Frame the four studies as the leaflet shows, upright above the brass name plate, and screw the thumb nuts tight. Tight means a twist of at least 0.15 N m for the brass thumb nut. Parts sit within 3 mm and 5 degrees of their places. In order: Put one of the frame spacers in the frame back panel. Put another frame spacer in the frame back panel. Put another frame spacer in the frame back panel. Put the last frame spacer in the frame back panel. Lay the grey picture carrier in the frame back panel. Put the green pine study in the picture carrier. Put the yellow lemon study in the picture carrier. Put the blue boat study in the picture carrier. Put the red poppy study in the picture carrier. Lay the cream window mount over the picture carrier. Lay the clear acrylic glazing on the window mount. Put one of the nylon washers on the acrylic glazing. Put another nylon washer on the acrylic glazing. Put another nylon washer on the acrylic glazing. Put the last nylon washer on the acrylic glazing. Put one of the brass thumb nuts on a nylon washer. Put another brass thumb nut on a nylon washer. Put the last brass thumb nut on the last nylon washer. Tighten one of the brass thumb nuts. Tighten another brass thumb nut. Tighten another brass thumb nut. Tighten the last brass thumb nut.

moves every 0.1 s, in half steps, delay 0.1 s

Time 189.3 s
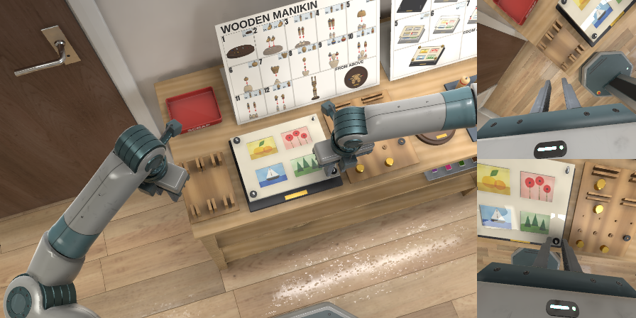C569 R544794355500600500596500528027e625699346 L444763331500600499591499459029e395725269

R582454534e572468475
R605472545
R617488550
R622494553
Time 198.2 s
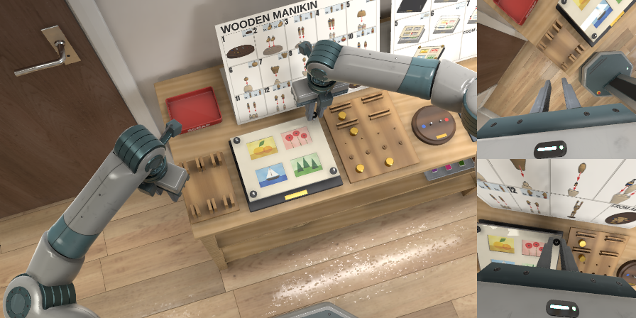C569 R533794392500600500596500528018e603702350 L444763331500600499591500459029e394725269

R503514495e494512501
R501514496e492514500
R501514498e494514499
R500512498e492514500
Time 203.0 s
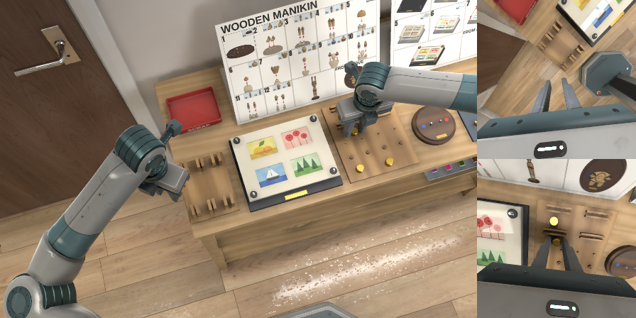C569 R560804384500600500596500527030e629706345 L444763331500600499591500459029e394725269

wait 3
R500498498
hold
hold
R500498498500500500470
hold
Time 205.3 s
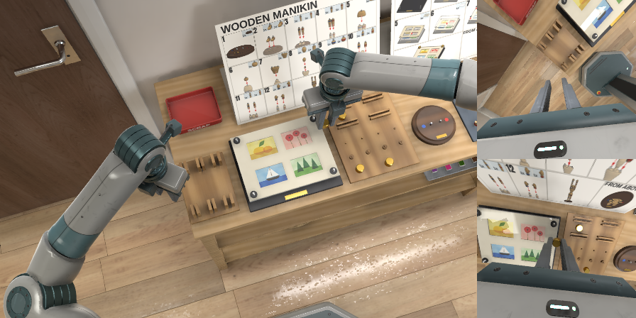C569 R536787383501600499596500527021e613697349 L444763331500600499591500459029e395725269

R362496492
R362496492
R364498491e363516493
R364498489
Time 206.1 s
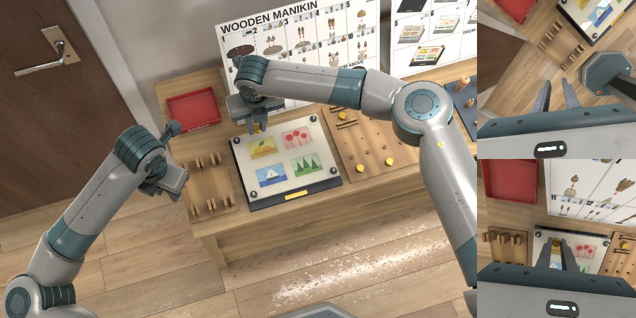C569 R492788380501600499596500527021e571701347 L444763331500600499591500459029e394725269

R429524494
R460520497
R483510498
hold
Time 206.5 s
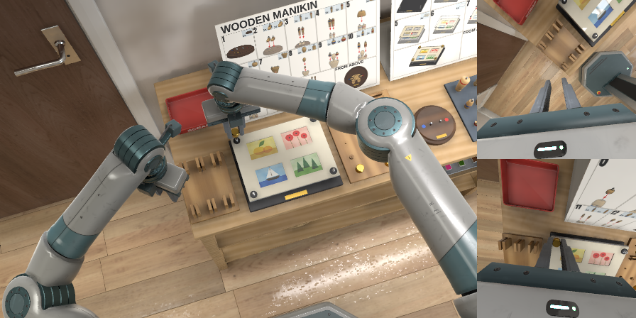C569 R480791380500600500596500527021e555706341 L444763331500600499591499459029e395725269

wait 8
R504498499
hold
hold
hold
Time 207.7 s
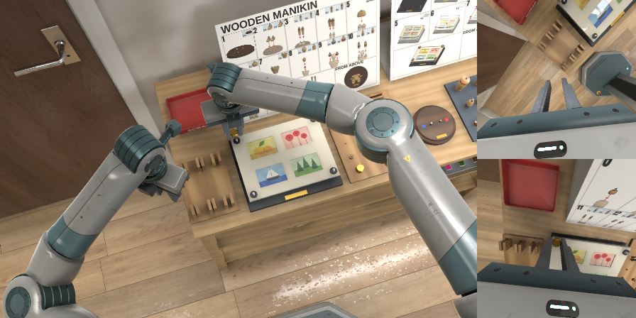C569 R480792380500600500596500527021e554707341 L444763331500600499591499459029e395725269

hold
R503496497
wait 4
R505500495
R506500490e500500500
R507502486e502500501
R509502486e502496501
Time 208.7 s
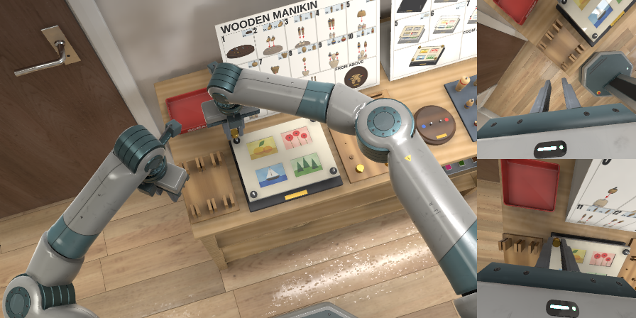C569 R480792379500600500596500527021e556706342 L444763331500600499591499459029e395725269

R509504488e502502501
R508506490
R504512493
R503512495
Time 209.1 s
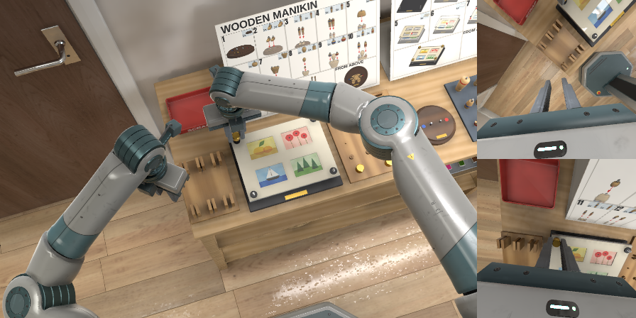C569 R481793377500600500596500527021e557706342 L444763331500600499591499459029e395725269

R503512495
R503508497
hold
hold
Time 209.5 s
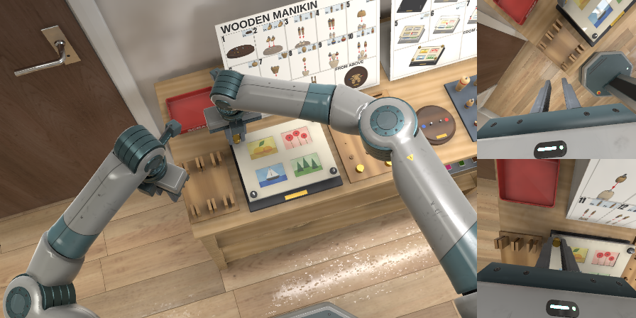C569 R481795377500600500596500527021e557707342 L444763331500600499591499459029e395725269

R503498497500500500515
R503498497500500500509
hold
hold
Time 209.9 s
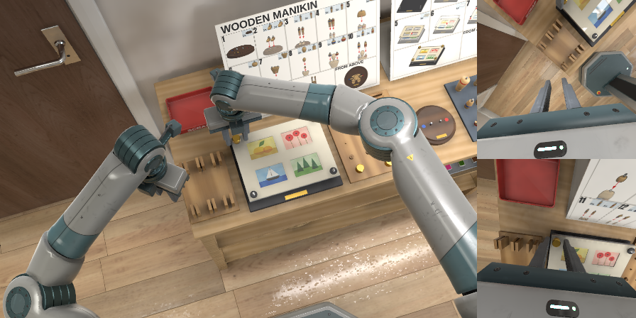C569 R481795377500600500596500527030e557707342 L444763331500600499591499459029e395725269

hold
R506482499
R514460497
R543452490
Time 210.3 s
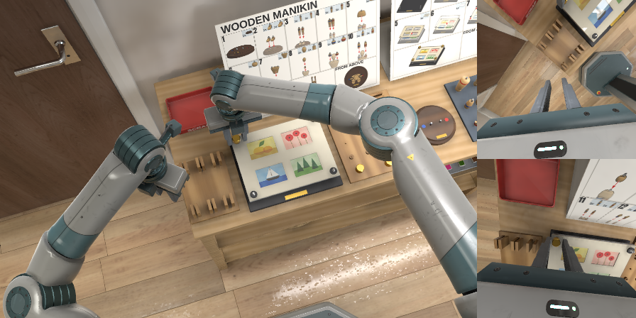C569 R481793377500600500596500527030e558706343 L444763331500600499591499459029e395725269

R579458479e589460530 Le503502503
R614474471e625464534
R634486466e639470531
R642494464e645476523
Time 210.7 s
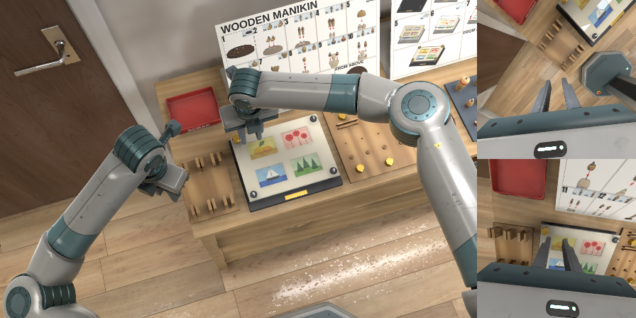C569 R493788374500600501596500527030e569701346 L444763331500600499591499459029e395725269

R643496462e643482515
R643498462e640486508
R643498462e640488500
R645500463e636488492
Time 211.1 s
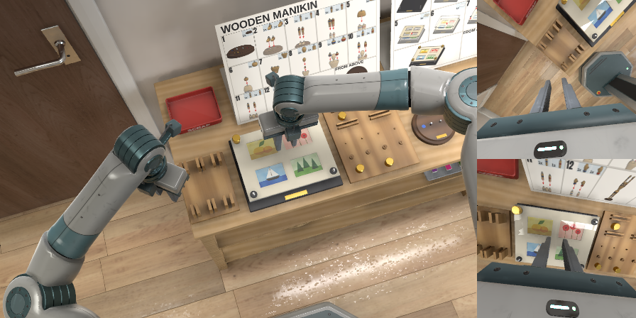C569 R518788368500600501596500527030e599696350 L444763331500600499591499459029e394725268

R645498463e632488485
R645498462
R643498462
R639506463
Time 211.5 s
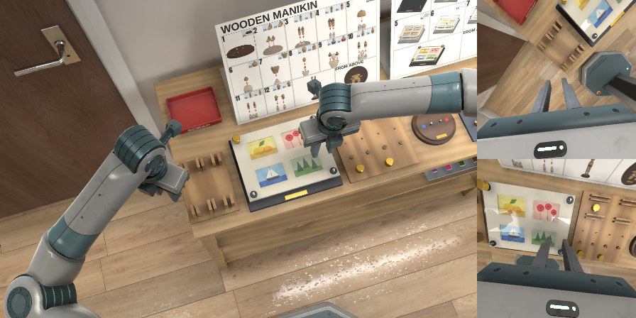C569 R541788363499600501596500527030e621694347 L444763331500600500591499459029e395726269

R633518464
R610530470498498499500e595512467
R579542477
R546536487
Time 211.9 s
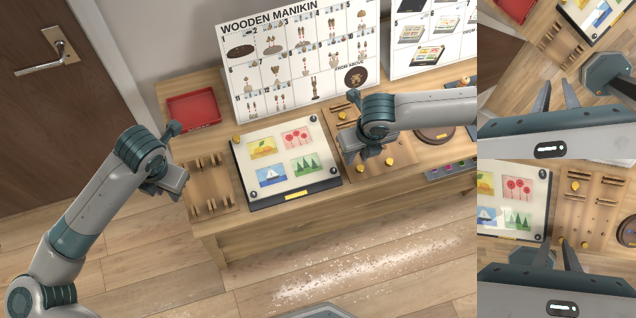C569 R560792358500600500596500528030e638696341 L444762331500600500591500459029e395726269

hold
hold
hold
hold
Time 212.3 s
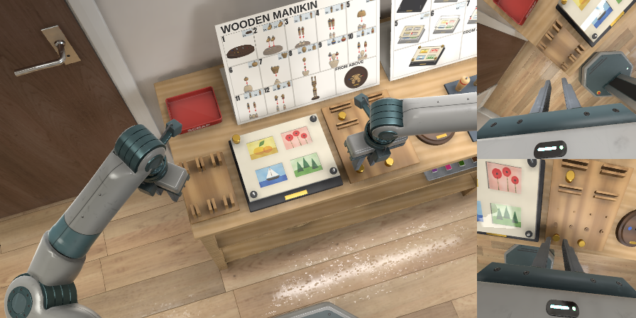C569 R562795358500600500596500528030e640697341 L444763331500600499591500459029e395726269

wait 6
R500500498
R498500499
hold
hold
hold
hold
hold
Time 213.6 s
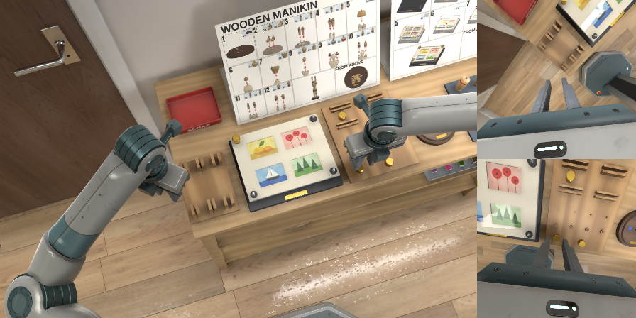C569 R562795358500600500596500528030e640697341 L444763331500600499591500459029e395726269

hold
R501520498
R501542496500502500500
R501554496
R500550498
R500534500
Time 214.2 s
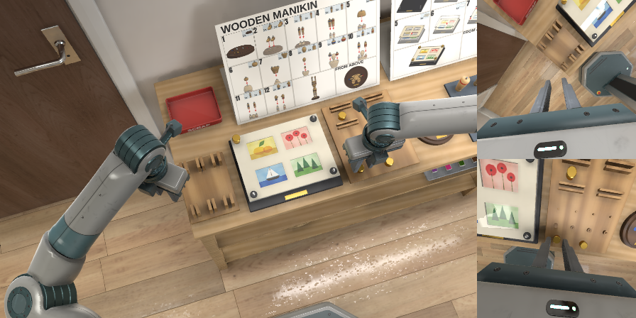C569 R562800357500600499596500527030e639700341 L444763331500600499591500459029e395726269

hold
hold
hold
hold
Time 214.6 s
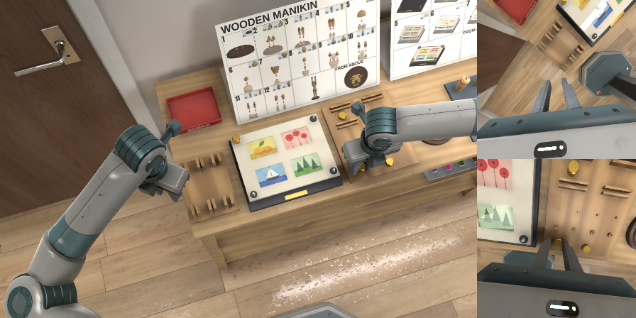C569 R562804358500600500596500527030e638703342 L444763331500600499591500459029e395726269

hold
R500498498500500502470
hold
hold
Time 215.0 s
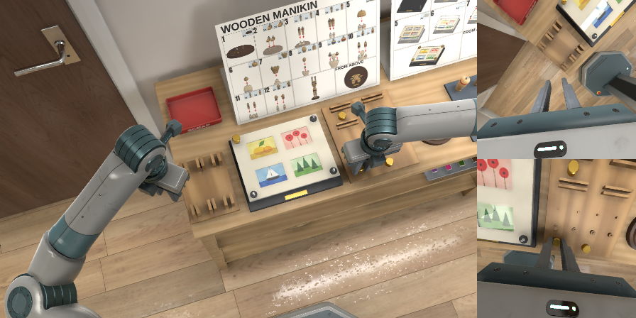C569 R562804358500600500596500527021e638703342 L444763331500600499591500459029e395726269

hold
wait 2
R501474498
R500448498
R495418497e503454497
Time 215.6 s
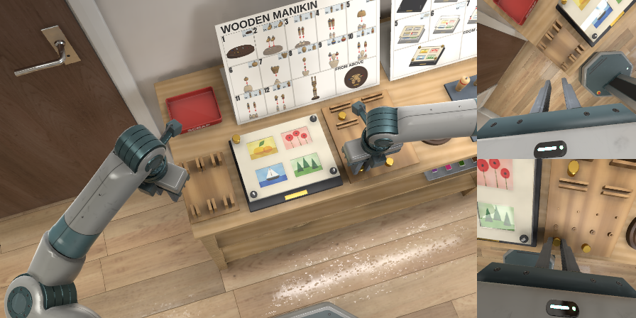C569 R562802358499600500596501527021e640702341 L444763331500600499591500459029e395726269

R484404493e492442500
R449418485e458450514
R413444480
R383470474500500498500
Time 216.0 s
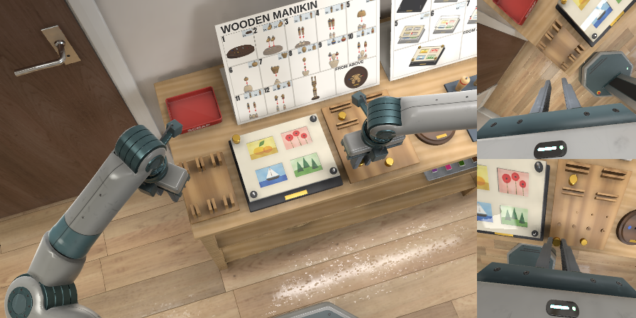C569 R558790357499600500596501527021e639695341 L444763330500600499591500459029e395726269

R368486472
R361494467
R361498467e365506528
R360498465e361504521
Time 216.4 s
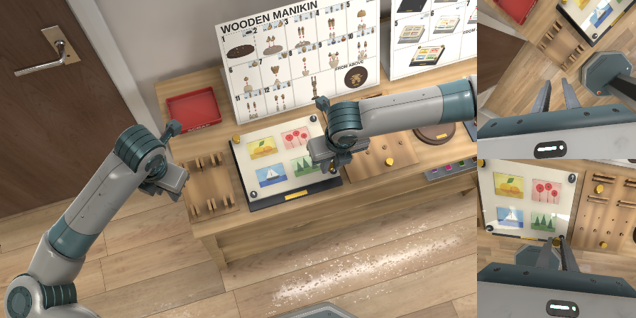C569 R537787352501600500596500527021e620693347 L444763331500600499591500459029e395725269

R361498467
R361498467
R361498469
R365502468e367512493
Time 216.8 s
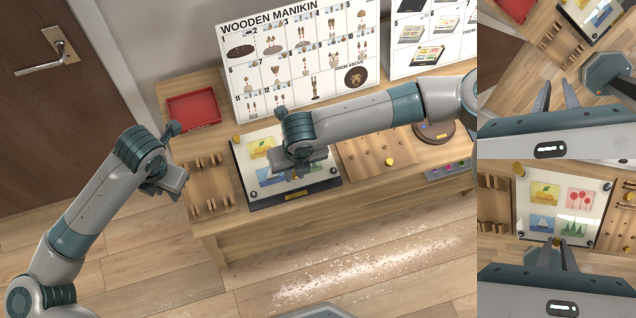C569 R514787347501600500596500527021e598694350 L444763331500600499591500459029e395725269

R372506471
R396516475
R424524481
R458520489
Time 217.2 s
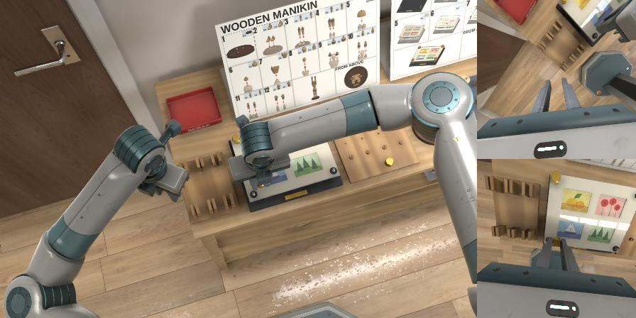C569 R495789343501600500596499527021e577696348 L443763331500600499591499459029e395725269

R482512494
hold
R500500498
hold
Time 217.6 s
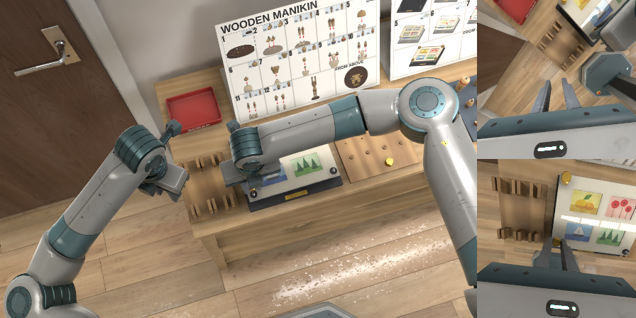C569 R491791342500600500596500527021e572699347 L444763331500600499591500459029e395725269

hold
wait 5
R504496499
hold
hold
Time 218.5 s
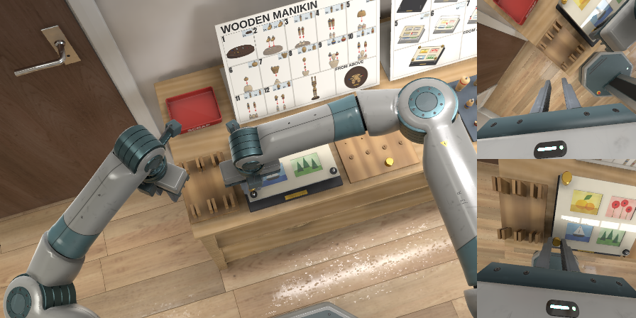C569 R491791342500600500596500527021e572699347 L444763331500600499591499459029e395725269

R504498499
hold
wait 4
R503498495
R504500491
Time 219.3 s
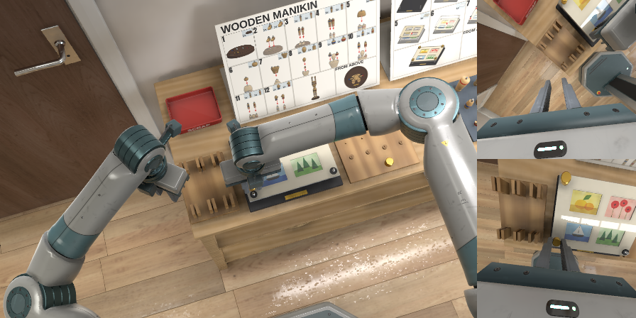C569 R491791342500600500596500527021e572699347 L444763331500600499591499459029e395725269

R505502486
R505502486
R505504486
R505504486
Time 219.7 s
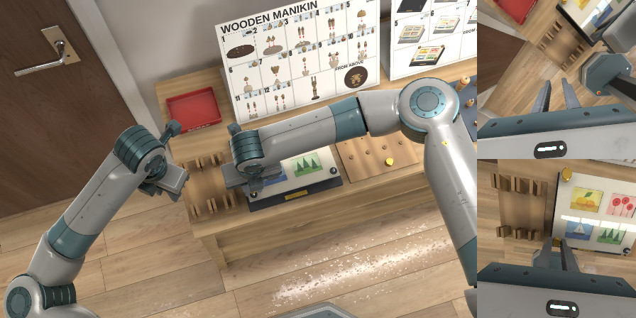C569 R491792341500600500596500527021e573699347 L444763331500600499591499459029e395725269

R505508486
R504510491
R503512493
R503512495
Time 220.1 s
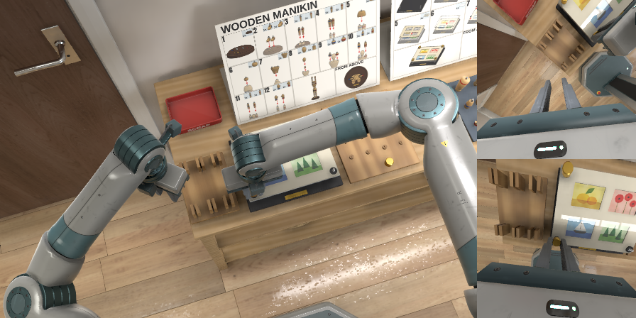C569 R492794339500600500596500527021e573700347 L444763331500600499591499459029e395725269

hold
hold
hold
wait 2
R501498498500500500514
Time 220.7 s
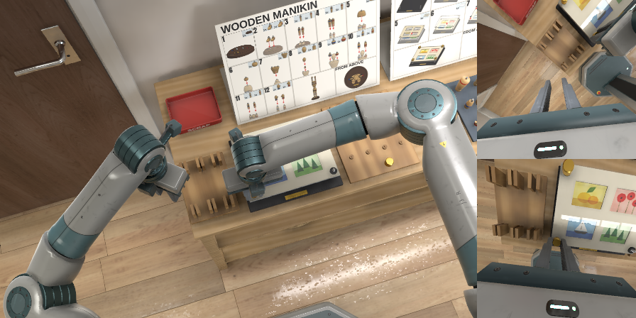C569 R492795339500600500596500527021e573701347 L444763331500600499591499459029e395725269

R501498498500500500509
hold
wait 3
R504494499
R509476502
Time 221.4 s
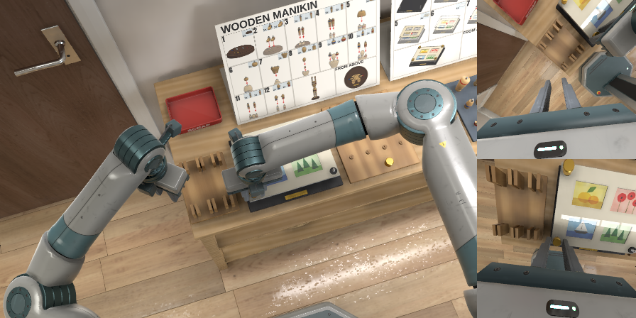C569 R492795339500600500596500527030e572701347 L444763331500600499591499459029e395725269

R522458505
R554454512e556468509
R589462520e587466512
R619478527
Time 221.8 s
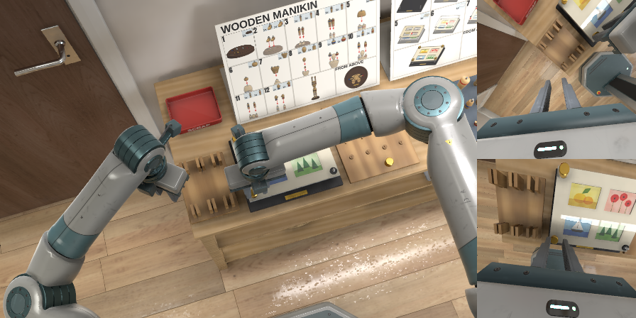C569 R496790340500600500596500527030e580696348 L444763331500600499591499459029e395725269

R633490530
R637496531
R639498533e631496498
R639498533e634494491
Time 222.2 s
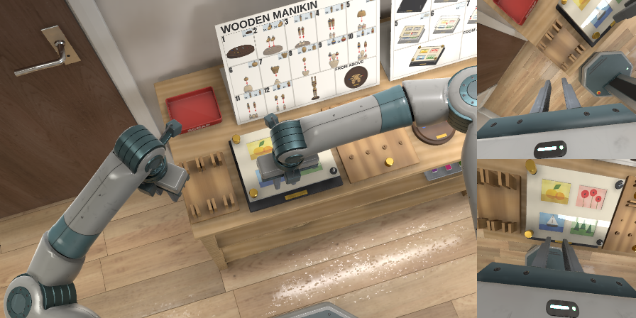C569 R514788345500600500596500527030e595694350 L444763331500600499591499459029e395725269

R639498533e630492484
R641498530e630496477
R641498532e631500471
R639498533e629502465
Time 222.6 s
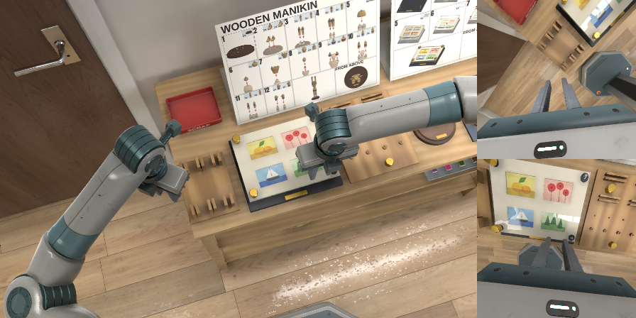C569 R536788350499600500596500527030e617693348 L444763331500600499591499459029e395725269

R639500533e622500459
R639500531e620500453
R637500531e615502448
R631508531500498500500e605510448
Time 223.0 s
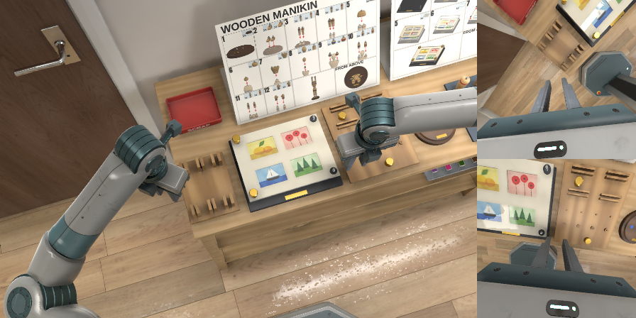C569 R561788357499600500596501527030e643693339 L444763331500600499591499459029e395725269

R621522527e589516452
R593536521
R562540512
R532532507
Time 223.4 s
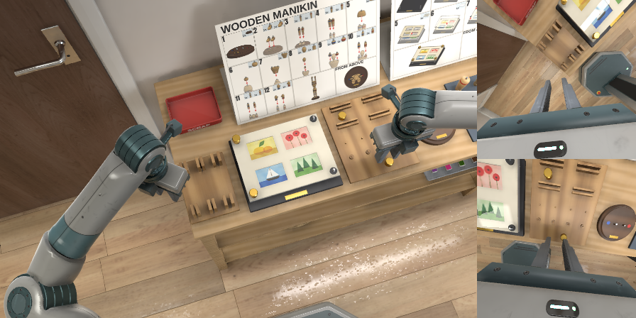C569 R579792361499600500596501528030e655696333 L444762331500600499591500459029e395725269

R515516503
hold
hold
hold
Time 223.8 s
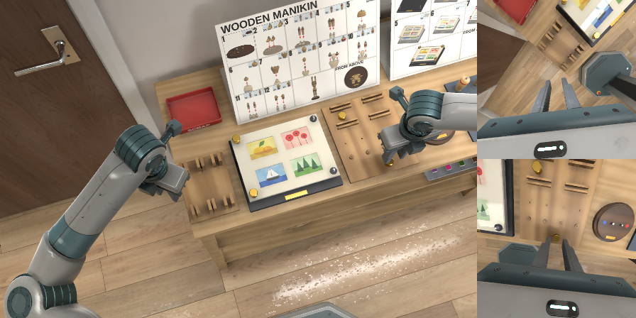C569 R582795362499600500596501528030e656697332 L444763331500600499591500459029e395725269

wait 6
R498498499
R495498497
hold
hold
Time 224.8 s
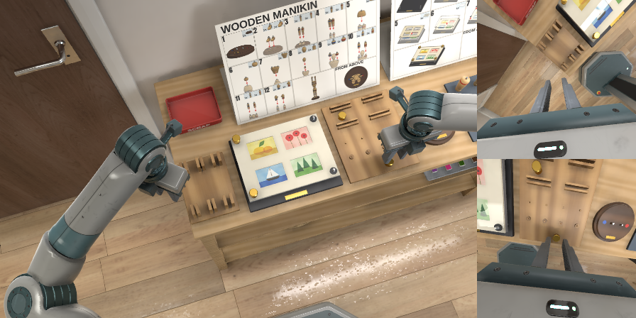C569 R581795362499600500596501528030e656697332 L444763331500600499591500459029e395725269

hold
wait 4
R501520498
R504542499500502498500
R504554499
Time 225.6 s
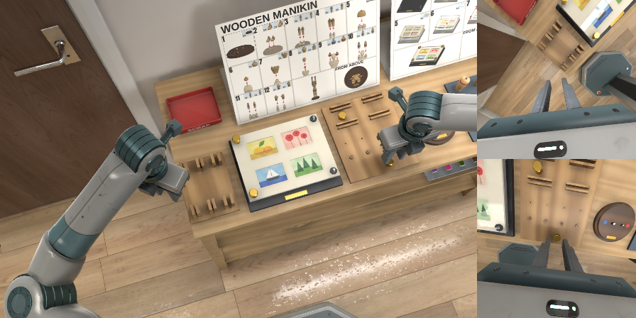C569 R581795362499600500596501528030e656697332 L444763331500600499591500459029e395725269

R502550500
R500532498
R500516498
hold
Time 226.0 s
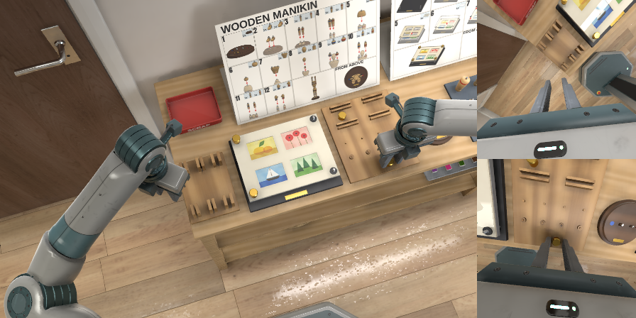C569 R582804362500600499596500527030e654702333 L444763331500600499591500459029e395725269

hold
hold
R500498498502500500470
hold
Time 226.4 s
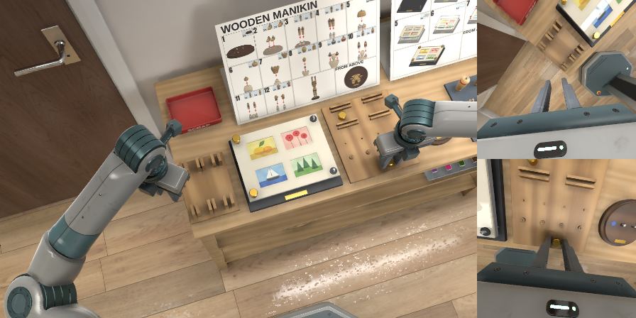C569 R582804362500600500596500527028e654702334 L444763331500600499591500459029e395725269

hold
hold
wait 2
R500474498
R500448498e503472497
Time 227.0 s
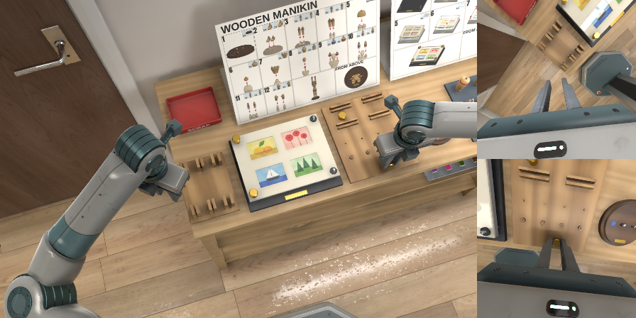C569 R582804362501600500596499527021e654702333 L444763331500600499591500459029e395725269

R493416497e501458498
R483404496e494454501
R447418492e467460518
R411446488e429472539
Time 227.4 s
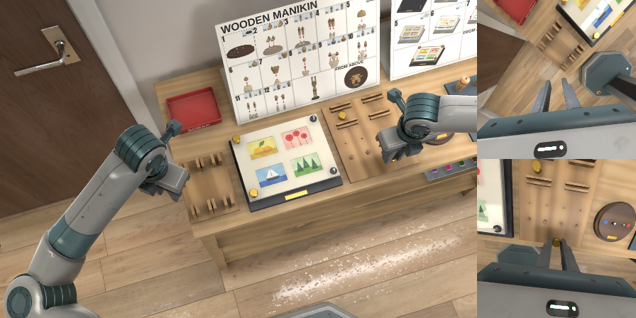C569 R580792362500600501596499527021e654695333 L444762331500600499591500459029e395725269

R379472483e396486555
R362486483e382494559
R360498482e373498555
R368504482
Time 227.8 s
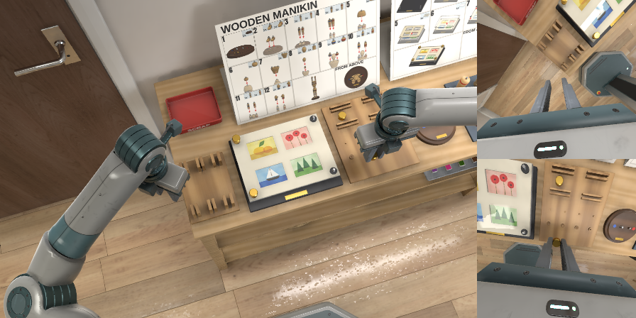C569 R562788360501600500596499527021e637693342 L444763331500600499591500459029e395725269

R392516485
R419522488
R453522493
hold
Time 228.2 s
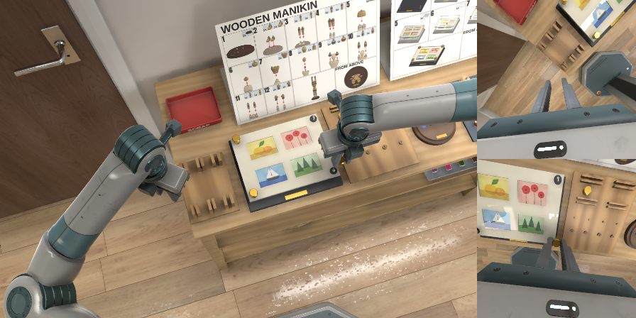C569 R546790358501600500596499527021e625694346 L444763331500600499591500459029e395725269

hold
hold
R501498498
hold
hold
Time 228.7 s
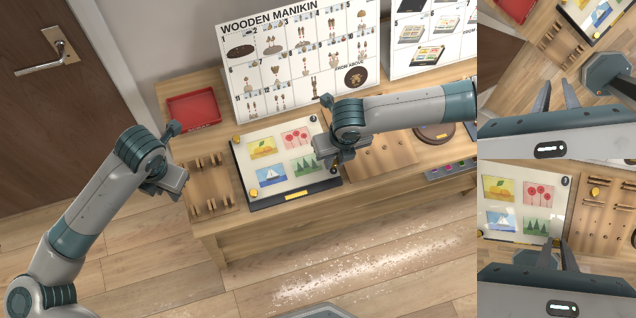C569 R543791357501600500596499527021e622695347 L444763331500600499591500459029e395725269

hold
hold
hold
hold
R504498499
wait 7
R501500496
R502500491
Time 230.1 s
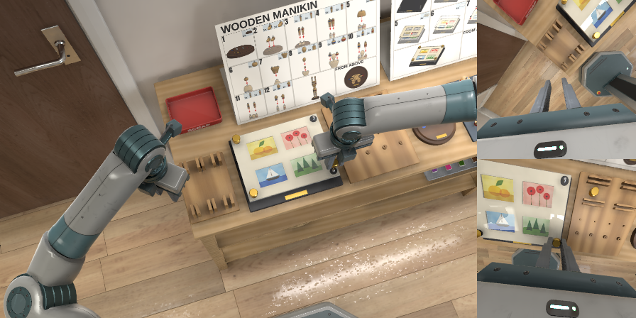C569 R543791357501600500596499527021e622695347 L444763331500600499591500459029e395725269

R503502487
R503504485
R503504485
R501506487
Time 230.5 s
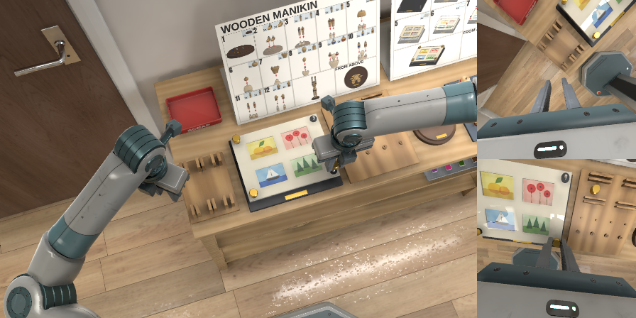C569 R543792355501600500596499527021e623696347 L444763331500600499591500459029e395725269

R502510491
R503512493
R501514496
R501510498
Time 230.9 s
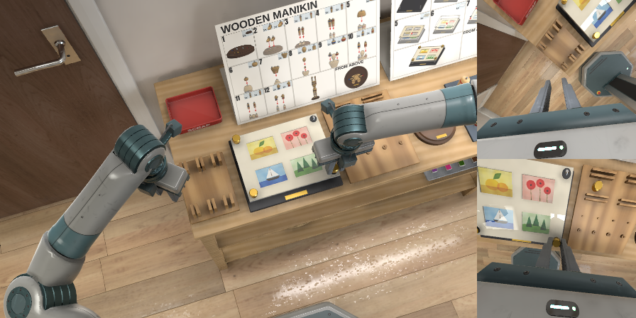C569 R544794354501600500596499527021e623697347 L444763331500600499591500459029e395725269

hold
hold
hold
R500500498500500500514 L512504499500488500500e501494504
